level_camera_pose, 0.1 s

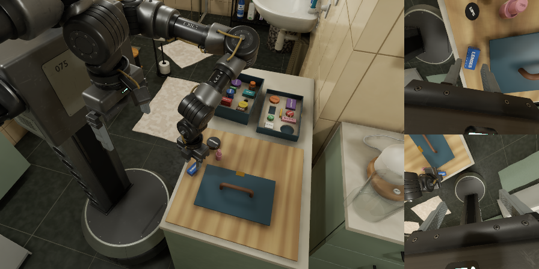R -157 408 368, 0 100 0, -50 0 -86, 110. L -29 805 538, 0 100 0, 78 0 -63, 41. Camera 868, 0 77 64, 100 0 0
R461602342500600500450500414110 L493701384500600500578500437041

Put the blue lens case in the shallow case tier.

L493707385500600500578500437041
